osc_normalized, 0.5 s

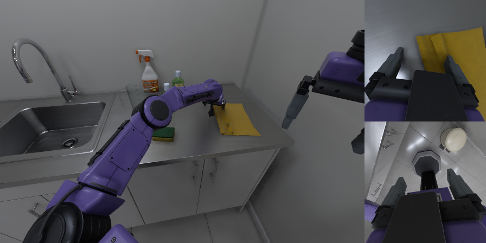R 422 -42 300, 0 0 -100, 0 -100 0, 94. L 810 312 24, 64 14 -76, 21 -98 0, 94. Camera 120 49 478, 64 45 -63, 58 -82 0

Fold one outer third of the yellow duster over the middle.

[0.000, 0.000, 0.000, 0.000, 0.000, 0.000, -1.00, 0.048, -0.157, 0.123, 0.000, 0.000, 0.000, -0.99]
